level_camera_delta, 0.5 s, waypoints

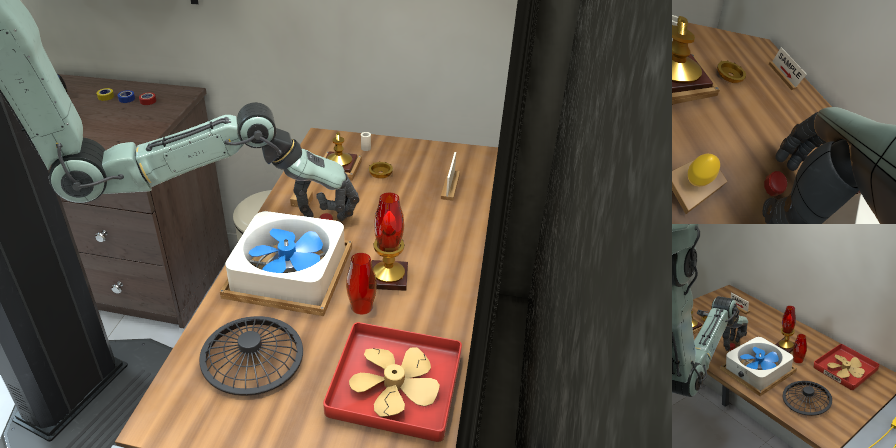R -57 867 1200, -1 100 0, 100 1 10, 49, tips 19 22 148, 31 91 150, 8 90 150, -13 49 80. Base. Camera 897, -2 60 80, 100 4 0

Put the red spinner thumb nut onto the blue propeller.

R499511500500500500459t500517500i500483500m500484500r500500499 B500500500
